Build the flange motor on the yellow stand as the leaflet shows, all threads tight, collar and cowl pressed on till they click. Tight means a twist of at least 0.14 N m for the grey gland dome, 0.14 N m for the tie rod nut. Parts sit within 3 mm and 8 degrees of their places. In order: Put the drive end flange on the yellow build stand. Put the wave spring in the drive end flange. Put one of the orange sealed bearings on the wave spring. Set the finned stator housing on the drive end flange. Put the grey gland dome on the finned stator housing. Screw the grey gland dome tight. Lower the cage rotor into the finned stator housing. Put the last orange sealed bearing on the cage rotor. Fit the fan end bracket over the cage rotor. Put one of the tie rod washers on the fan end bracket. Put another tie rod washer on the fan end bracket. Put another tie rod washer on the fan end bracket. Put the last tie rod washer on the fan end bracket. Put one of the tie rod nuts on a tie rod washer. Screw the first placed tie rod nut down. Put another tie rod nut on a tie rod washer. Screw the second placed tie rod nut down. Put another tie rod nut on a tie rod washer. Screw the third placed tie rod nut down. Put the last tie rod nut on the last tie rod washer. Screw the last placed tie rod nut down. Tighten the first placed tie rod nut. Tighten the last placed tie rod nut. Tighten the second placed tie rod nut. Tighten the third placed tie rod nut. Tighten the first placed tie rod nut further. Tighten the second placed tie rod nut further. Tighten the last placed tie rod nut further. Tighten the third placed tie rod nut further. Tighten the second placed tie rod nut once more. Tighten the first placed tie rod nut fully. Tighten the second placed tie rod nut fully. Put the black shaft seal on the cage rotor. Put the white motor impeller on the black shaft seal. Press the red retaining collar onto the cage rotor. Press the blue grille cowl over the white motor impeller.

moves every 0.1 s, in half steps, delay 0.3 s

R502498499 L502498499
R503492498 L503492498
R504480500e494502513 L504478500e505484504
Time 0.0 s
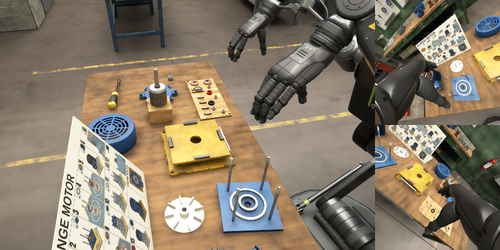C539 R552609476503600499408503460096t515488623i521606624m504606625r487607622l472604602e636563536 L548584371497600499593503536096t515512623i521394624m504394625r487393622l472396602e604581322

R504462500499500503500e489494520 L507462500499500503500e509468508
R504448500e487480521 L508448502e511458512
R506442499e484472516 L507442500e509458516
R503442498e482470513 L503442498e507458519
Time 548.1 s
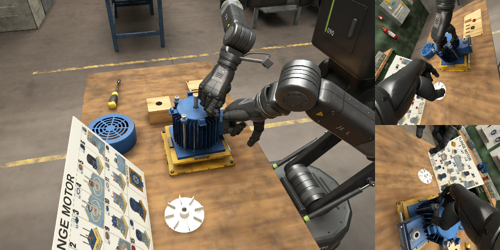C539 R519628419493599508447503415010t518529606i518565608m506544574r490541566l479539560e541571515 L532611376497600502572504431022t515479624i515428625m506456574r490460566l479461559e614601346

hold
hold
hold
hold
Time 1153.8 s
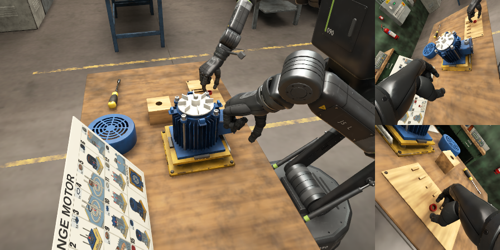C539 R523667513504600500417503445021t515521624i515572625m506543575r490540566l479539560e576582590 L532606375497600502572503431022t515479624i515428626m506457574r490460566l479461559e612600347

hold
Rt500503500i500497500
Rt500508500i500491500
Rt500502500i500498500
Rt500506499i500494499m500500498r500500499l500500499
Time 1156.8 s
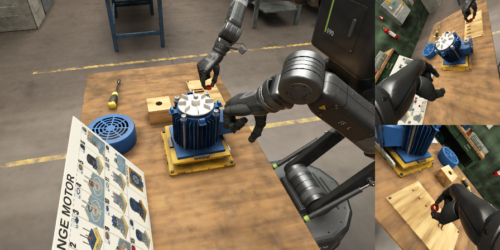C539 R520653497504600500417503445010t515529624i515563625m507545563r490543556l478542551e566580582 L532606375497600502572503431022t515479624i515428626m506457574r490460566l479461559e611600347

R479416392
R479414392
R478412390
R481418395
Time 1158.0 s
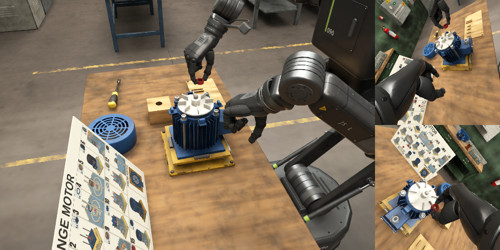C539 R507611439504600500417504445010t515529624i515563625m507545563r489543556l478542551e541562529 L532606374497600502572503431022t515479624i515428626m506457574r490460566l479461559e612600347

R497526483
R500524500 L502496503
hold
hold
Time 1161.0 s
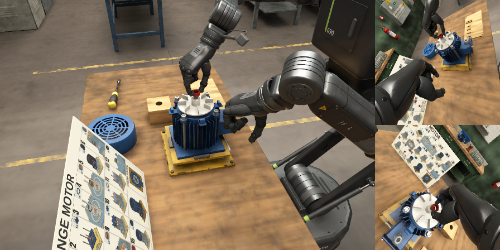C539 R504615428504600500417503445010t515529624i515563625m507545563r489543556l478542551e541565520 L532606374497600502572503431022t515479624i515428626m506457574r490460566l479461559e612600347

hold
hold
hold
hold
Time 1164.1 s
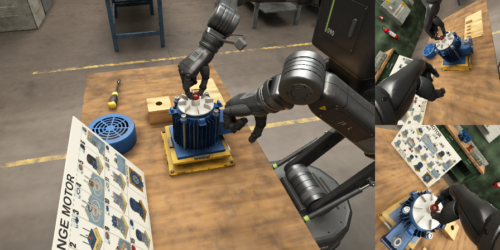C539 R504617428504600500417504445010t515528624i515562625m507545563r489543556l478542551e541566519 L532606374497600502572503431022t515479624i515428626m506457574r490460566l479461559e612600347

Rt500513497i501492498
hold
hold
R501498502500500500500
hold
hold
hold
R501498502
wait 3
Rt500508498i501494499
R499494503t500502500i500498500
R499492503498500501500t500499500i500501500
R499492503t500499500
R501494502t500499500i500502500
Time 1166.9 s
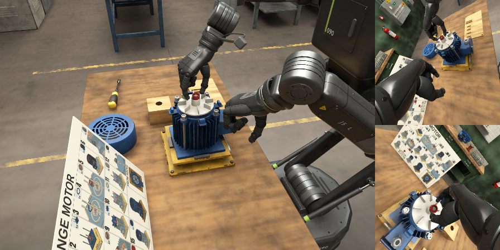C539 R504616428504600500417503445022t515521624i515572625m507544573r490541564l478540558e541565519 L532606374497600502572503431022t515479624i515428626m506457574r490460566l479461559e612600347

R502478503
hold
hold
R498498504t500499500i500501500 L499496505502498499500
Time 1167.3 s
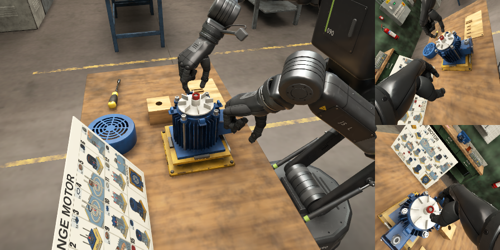C539 R504610428504600500417503445022t515521624i515572625m506543574r490541566l478539559e541563520 L532606374497600502572503431022t515479624i515428626m506457574r490460566l479461559e612600347

R483492514495502499500t500497500i500504500 L482492517503488498500t500503500i500497500
R463486528490506494500 L460488535505474497500t500502500i500498500
R443480542483508491500t500492500i500508500 L435480556506458494500t500508500i500493500
R434474550480508489500t500497500i500502500 L416472571508444493500t500502500i500498500
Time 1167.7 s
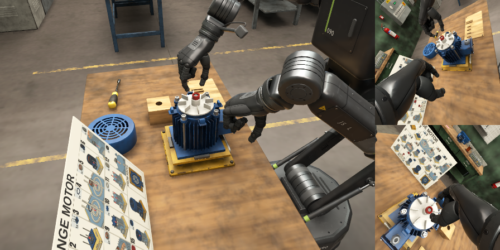C539 R502609428504600499417503445023t515520624i516574625m506543574r490540566l479539560e541562520 L530606375498600504574504433022t515479624i515427626m506457574r490460566l479461559e610600347

R430472552477508488500t500493500i500506500e500506532 L404468578511436496500t500506500i500494500
R429474550477510488500t500498500i500502500 L399470581514432496500t500501500i500499500
R432476551478510490500t500493500i500507500 L403472579513432499500t500507500i500493500
R431478553478510490500t500498500i500502500 L404472581513430499500t500502500i499498500
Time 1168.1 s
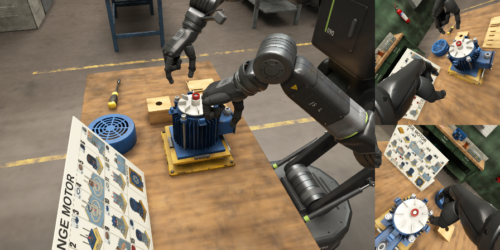C539 R490604437512598485414503449032t515514624i515579625m506543574r490540566l479539560e541564528 L514601388500600509593503464030t515484624i515422626m506457574r490460566l479461559e596598356

R428476555476510491500t500493500i500506500 L408472581513432502500t500507500i500494500
R433478548477510492500t500498500i499501500 L415474577511438503500t500502500i500498500
R444480539481508495500t500493500i500507500 L434480561509450504500t500508500i500493500
R461484525486504496500t500490500i500511500 L456482539506466503500t500511500i500489500
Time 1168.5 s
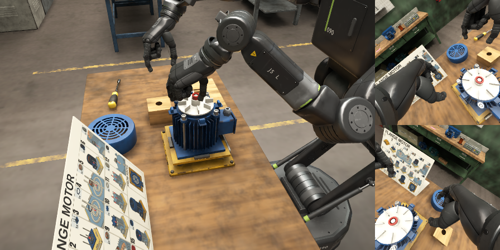C539 R477600445517594471411502454039t515510624i515584625m506543574r490540566l479539560e541566531 L496597402496598518600503505037t515488624i515418626m506457574r490460566l479461559e583595367

R482490513494502497500t500485500i500514500 L479490516504480502500t500516500i500485499
R497494502497502499500t500487499i500512498 Lt500515499i500486498
Ri500506499
Ri500503499
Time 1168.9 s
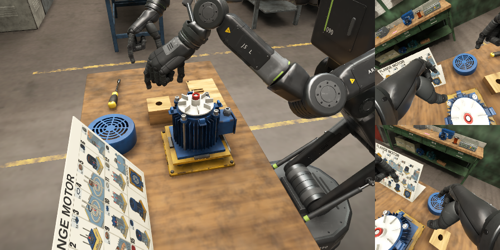C539 R466597452520589459409501458054t515500624i515595626m506543574r490540566l479539560e541568530 L483593414489597521593503536052t515499625i515407626m506457574r490460566l479461559e573589382

hold
hold
hold
R503498498
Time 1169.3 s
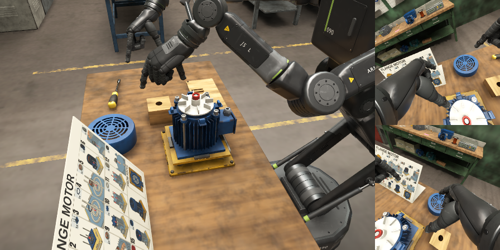C539 R466597451520589458409501459068t515490623i515603625m506543574r490540566l479539560e541568530 L483593413488597521593503538069t514511623i515396624m506457574r490460566l479461559e572588383

hold
hold
hold
hold
hold
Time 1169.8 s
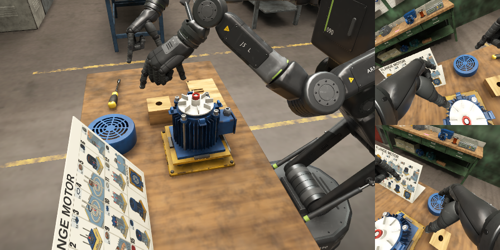C539 R466597451520589458409501459067t515490623i515600625m506543574r490540566l479539560e541568530 L483593413488597521593503538070t515511623i515396624m506457574r490460566l479461559e572589383

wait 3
B502502498
B508509491
B518519479
B528529468
B536538459
B542544454
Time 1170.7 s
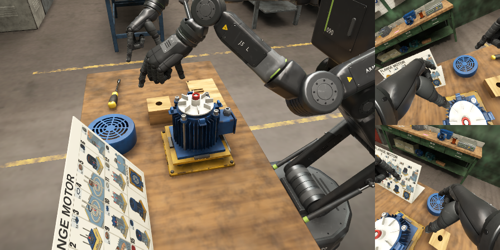C539 R464596453518589457408500461067t515490623i515600625m506543574r490540566l479539560e540568528 L480592415488597521594504535070t515511623i515396624m506457574r490460566l479461559e567589381

B544546451
B545545450
B540541455
B535536461
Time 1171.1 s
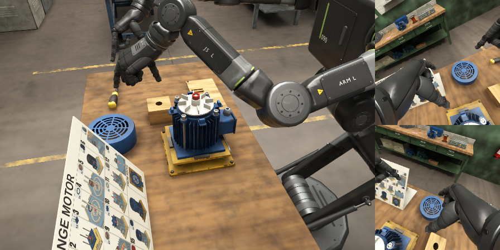C539 R451597453514589456404501471067t515490623i515600625m506543574r490540566l479539560e537568522 L462593414491597523597503525070t515511623i515396624m506457574r490460566l479461559e551589374

B527528469
B517518480
hold
hold
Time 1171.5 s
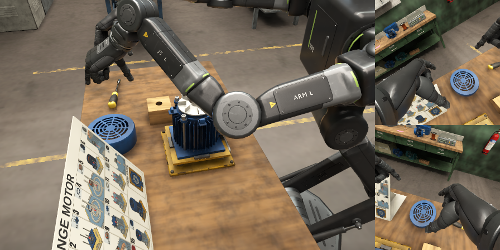C539 R437597458508589455401501484067t515490623i515600625m506543574r490540566l479539560e531568516 L444593417494597524599503512070t515511623i515396624m506457574r490460566l479461559e525589366

hold
hold
L495502496500500500500
R497502495
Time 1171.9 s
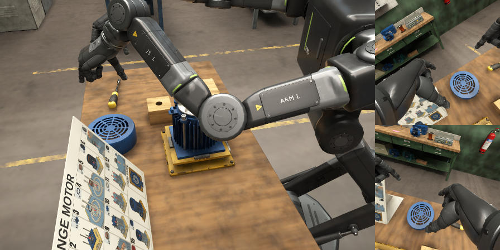C539 R436596460507589454401501486067t515490623i515600625m506543574r490540566l479539560e530568515 L441593419494597524599503510070t515511623i515396624m506457574r490460566l479461559e518589365

hold
hold
hold
hold
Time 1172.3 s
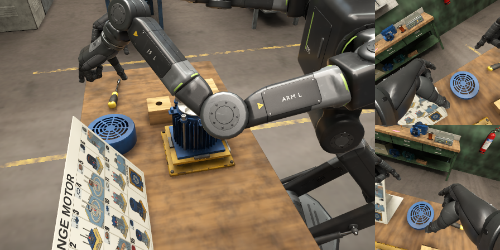C539 R435597459507589454401501486067t515490623i515600625m506543574r490540566l479539560e529568514 L441593419494597524599503510070t515511623i515396624m506457574r490460566l479461559e518589365

hold
hold
hold
hold
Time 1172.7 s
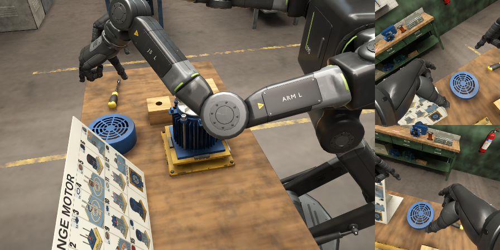C539 R435597460507589454401501486067t515490623i515600625m506543574r490540566l479539560e530568514 L441593419494597524599503510070t515511623i515396624m506457574r490460566l479461559e518589365

hold
hold
hold
hold
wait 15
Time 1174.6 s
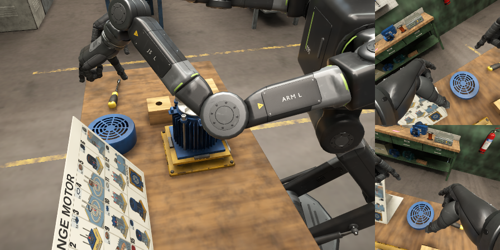C539 R435597460507589454401501486067t515490623i515601625m506543574r490540566l479539560e530568514 L441593419494597524599503510070t515511623i515396624m506457574r490460566l479461559e518589365

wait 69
R502508499e496522493 L502508499e500514507
R502522499e492548491 L502522499e498534513
R502540499e491570492 L501538502e496552516
R502548499e490576494 L501548502e495562515
R502556499499500498500e491578496 L500556500e495566512
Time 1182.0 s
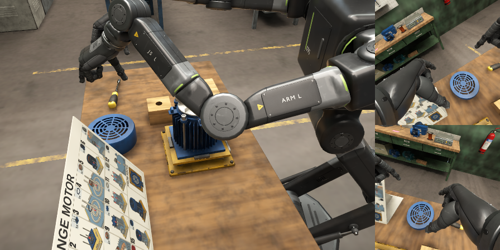C539 R435599460507589455401501486068t515490623i515602625m506543574r490540566l479539560e529573514 L441595419494597524599503510070t515511623i515396624m506457574r490460566l479461559e518592366

R502550499e491570496 L502550499499500498500e494562510
R502544499e490566499 L502542499e492556509
R502540499e488564500 L503538501e491556508
R503542501e489564502 L502542499e490558506
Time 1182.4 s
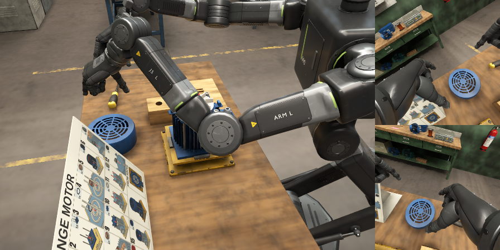C539 R435610460508588454401502486068t515490623i515602625m506543574r490540566l479539560e528588514 L441607419495597523599503510070t515511623i515396624m506457574r490460566l479461559e517605368

R502544499e488566500 L503546501e491560508
R502540499e488562500 L502540499e490556506
R503540498e488562500 L502540499e488556507
R504538500e487564501 L502538499e488556507
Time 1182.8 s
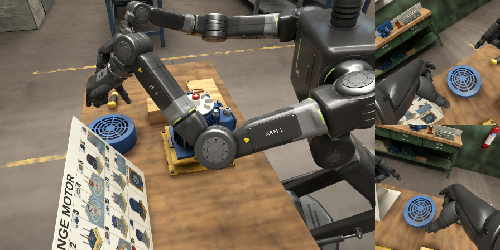C539 R435619460508588454401502486068t515490623i515602625m506543574r490540566l479539560e526598514 L440615419495597523599503510070t515511623i515396624m506457574r490460566l479461559e516614369

R503538501e486564499 L503538501e487558510
R502534499e485564497 L504534500e485558511
R503530498e483564498 L504530500e484556512
R506516499501500502500e484554496 L504516500501500502500e482546513
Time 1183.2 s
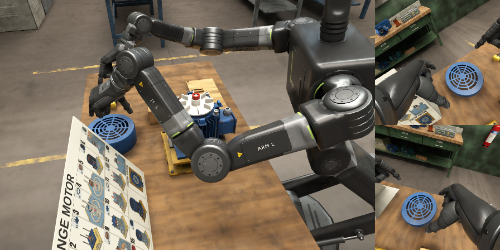C539 R435627460508588454401502486068t515490623i515602625m506543574r490540566l479539560e524612515 L440623419495597523599503510070t515511623i515396624m506457574r490460566l479461559e514626370

R506500499e489532493 L504500500e489524513
Re495510491 Le498506508
R503492498
hold
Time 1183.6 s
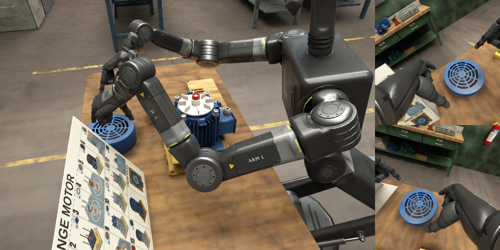C539 R435633460507589454401501486068t515490623i515602625m506543574r490540566l479539560e521626515 L441629419494597524599503510070t515511623i515396624m506457574r490460566l479461559e510638373

hold
hold
hold
hold
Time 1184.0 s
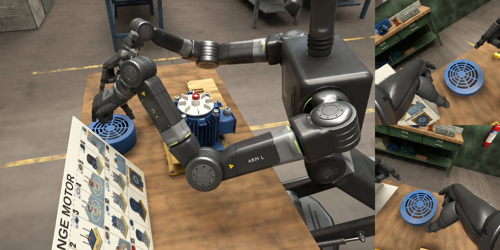C539 R435632460507589454401501486068t515490623i515602625m506543574r490540566l479539560e520626514 L441628419494597524599503510070t515511623i515396624m506457574r490460566l479461559e510638373

hold
L502498499
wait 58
Le498490480
Le493478460
Le492468449
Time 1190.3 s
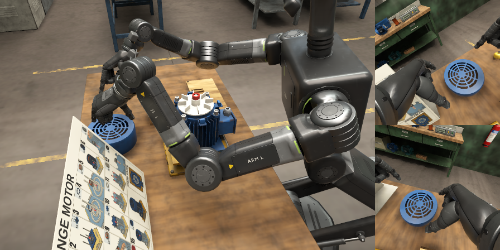C539 R435632460507589454401501486068t515490623i515602625m506543574r490540566l479539560e520626514 L441628419494597524599503510070t515511623i515396624m506457574r490460566l479461559e510638373

Le493466451
Le495468459
hold
hold
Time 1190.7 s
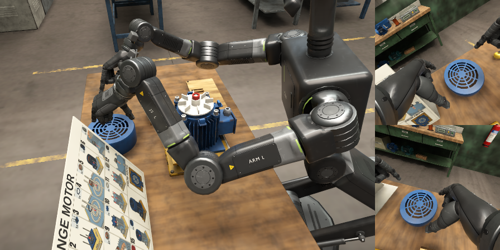C539 R435632460507589454401501486068t515490623i515602625m506543574r490540566l479539560e520626514 L441629419494597523599503510070t515511623i515396624m506457574r490460566l479461559e509635367

hold
hold
hold
hold
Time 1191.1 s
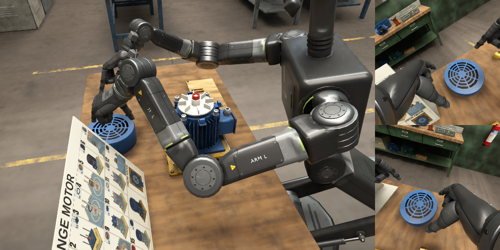C539 R435632460507589454401501486068t515490623i515602625m506543574r490540566l479539560e520626514 L441628419494597524599503510070t515511623i515396624m506457574r490460566l479461559e509630361

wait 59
R494516501 L491518501
R483536503 L479538500
R474554503 L471554503
R471556503 L467556503
R476558502 L470558504
R480558502 L476558502
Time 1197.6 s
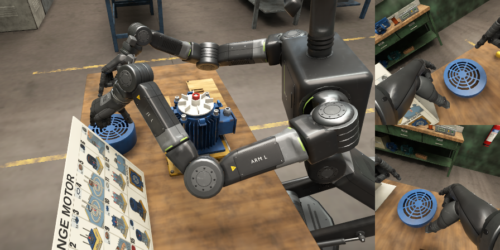C539 R433637460508589454401501486068t515490623i515602625m506543574r490540566l479539560e521627514 L438634419495597524599503510070t515511623i515396624m506457574r490460566l479461559e509632362

R488556503 L487554501
R492550502 L496550498
R497546502 L501546497e511520491
R501546502 L502544499
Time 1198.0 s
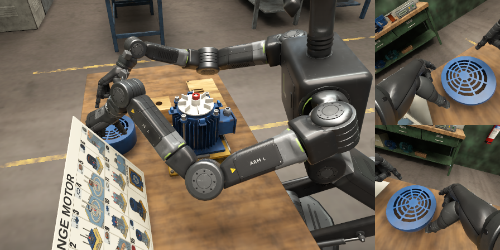C539 R428650461508589454401501486068t515490623i515602625m506543574r490540566l479539560e520631510 L432646420495597524599503510070t515511623i515396624m506457574r490460566l479461559e510636363

R503542498 L504540502
R506538494 L504536507
R505522488 L502522515
R506508483 L499508519
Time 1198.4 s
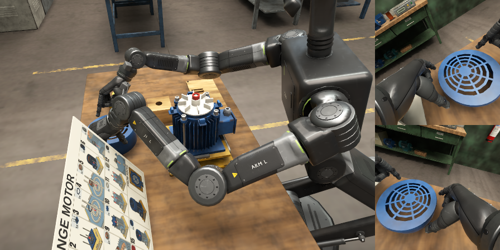C539 R427660461508589454401501486068t515490623i515602625m506543574r490540566l479539560e522635509 L432656419494597524599503510070t515511623i515396624m506457574r490460566l479461559e513641362

R505498476 L500500523
R505498476 L501498522t501499500
R504500479i502501500 L502498520t504498501i502501501
Rt504501501i504501500 Lt507498501
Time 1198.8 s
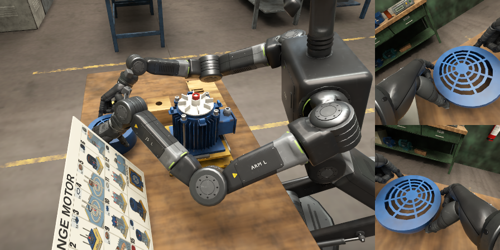C539 R427664459507589455401501486068t514490623i514603625m506543574r490540566l479539560e523638508 L431660422494597524599503510071t513512623i514396624m506457574r490460566l479461559e513643364

Rm501501501 Lt509498502i505502502
Ri504500500 Lt510496502i505504502
Rt505503501i505500501m501501502 Lt511495502i506505502
Rt505504501 Lt510494503i505504502
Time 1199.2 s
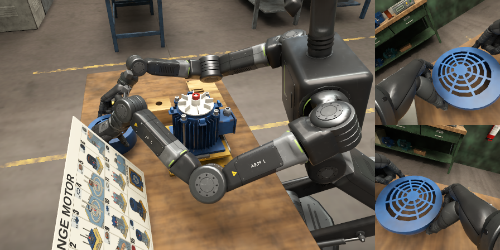C539 R427664458507589455401501487071t513487623i513604624m506543573r490540566l479539560e523638507 L431660423494597524599503511073t509513622i512393623m506457574r490460566l479461559e513643365

Rm500500503 L505498516t505487505i503510504m500500499r500500499l500500499
Rt506504502 Lt504480506i502515505m500500497r500500497l501500497
R503494482t506505502i504498501m499500504 L505496516
R504482484 L505482516i503514504m500500497r500500497
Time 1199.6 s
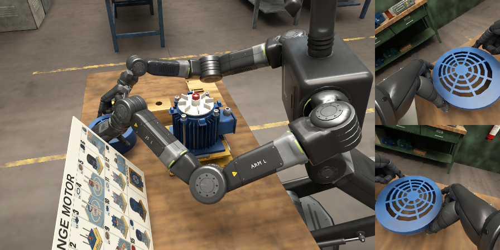C539 R427665458507589455401501487072t513488623i514605624m507544573r490540566l479539560e523638508 L431660423494597524599503511075t510515621i513394623m506457574r490460566l479461559e513643365

R505466485t506505501i504497501 L504464514t507486504i504513504m500500497r500500497l500500498
R505444485t508505502 L505444516t507490503i504508503m500500497l500500498
R507430484t508505501i503496502 L506432515t507494502i504503501m500500497r500500497l500500498
R509414483t508506501i502495502 L507420512t507496502i504501501m500500497r500500497l500499498
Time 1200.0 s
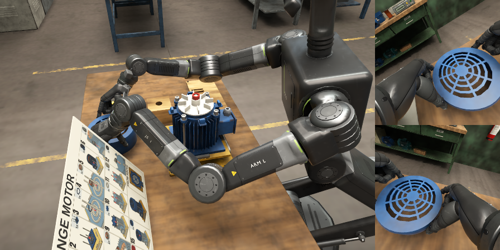C539 R427663458507589455401501487071t513489623i516606623m506543574r490540566l479539560e522637508 L431658423495597524599503511067t508510623i511399625m506457570r490460562l479461556e512642365

R508402482t508505501 L509408511t507498501i504500500r499499498
R506394483i502494502m500501502e480440493 L510400513t507498501i504499500m500499500r499498500l500499500
R504388484i502493503 L509396516t507499501i503499500m500500502r500499502l500500501
R503386485t509504501 L506392518i503499500m500500503r500500503l500500502e480430521
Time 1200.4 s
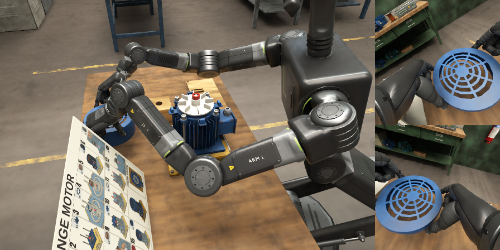C539 R428650458507589455401501487071t514489623i516607623m506543575r490540566l479539560e521633508 L431645423494597524599503511068t508511623i512399625m506457567r491460559l479460554e510637366

R503388485i502492503 L505390516i504499500m500500503l500501502e481424523
R505390481t510504501 L506394515t506499501i504499500m500500503r500501502l501501502e485426527
R506388478i501491503 L508396514t506499501i504498500r500500502l501500502e489426529
R509396479i501491503 L509398516m500500502r500500502
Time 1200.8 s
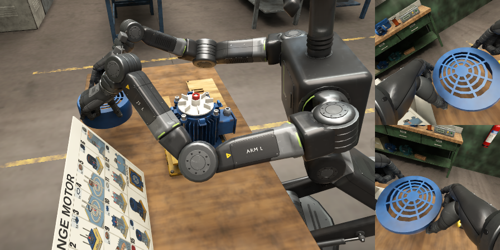C539 R427629458507589455401501487071t513489623i516607623m506543575r490540566l479539560e517621508 L431625423494597524599503512070t508511623i511397624m506456569r490459561l478460555e506625369

R510406478t511504501i502490503 L509404516
R508426482t511504501m500500501 L506424515t507500501m500500501r500500501l500500501
R504446484t511504501 L505446516m500500501
R503470482i502490503 L505472516
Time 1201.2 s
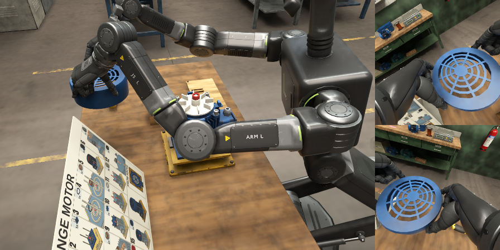C539 R428610458507589455401501487071t514489623i515606624m506544575r490540566l479539560e515607504 L431605423495597524599503511072t507512622i511394623m506456571r490459563l479460557e504611372

Lt509497502i504504502r500500501
Ri503490503 Lt509491504i504510504m500500499r500501500
Rt511505501m500501501 Lt509484505i504516505m500500497r500500497l500500498
Ri503490503 Lt509480505i505520505
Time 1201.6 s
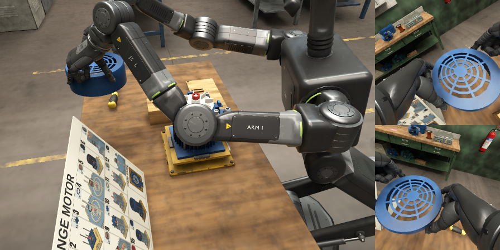C539 R427601458507589455401501487071t514488623i515605624m506543574r490540566l479539560e515598501 L431596423495597524599503511073t507513622i511394623m506456572r490459564l479460558e504601375

Ri503490503 Lt509482505i505518505m500500497l501499498
R508492482t510505501i503489503 Lt509486504i505513504m500500497r500500497l501499498
Lt509491503i504508503m500500497l501499498
Rt509505501i503488503 Lt509494503i504506503m500500497r500500497l500500498
Ri503487503 Lt509495502i504504502m500500497r500499498l500500498
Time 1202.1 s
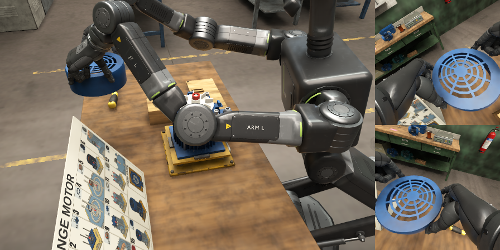C539 R427601458507589455401501487071t514488623i515605624m506544574r490540566l479539560e515598501 L431596423495597524599503511069t507510623i511397624m506456569r490459561l479460556e504601375

Rt509505501i504486504 Lt509496502i504503501m500499499l500500499
Rt509505501i504486504 Lt509497502i504502501m500500501r500499501l500500501
Rt508505501 Li505502501m500500503r500500502
Rt508505501 Lt509497502i505501501m500501504r500501503l500501503
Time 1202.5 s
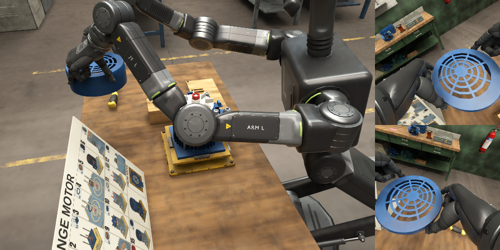C539 R427601458507589455401501487071t514488623i514604624m506544574r490540566l479539560e515598501 L431596423494597524599503511071t507512622i510396624m506456565r490459558l479459553e504601375

Rt507505501m501500501 Lt508494502i505501501r500501503
Lt508490504i505505503m500500501r499500501l500500501
Rt507506501 Lt507490504i505506503m500499498r499499498l500499498
Lt507493503i505504502m500500497
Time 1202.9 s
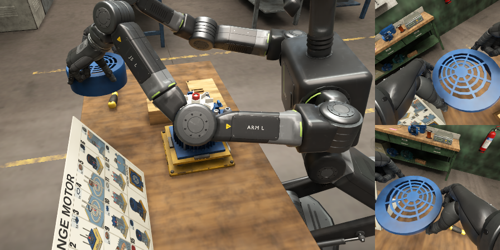C539 R427601458507589455401501487071t513488622i515604624m506544574r490540566l479539560e515598501 L431596423494597524599503511073t508514622i510396623m506457569r490459561l478460556e504602375

Rt506505501m500499501 Lt507495502i504503501m500500498
Lt507491503i504506502
Ri505486503 Lt507489504i504509503m500499498r500499499l501500499
Rt507506501m499500501 Lt508491503i505505502r500499498l501500498
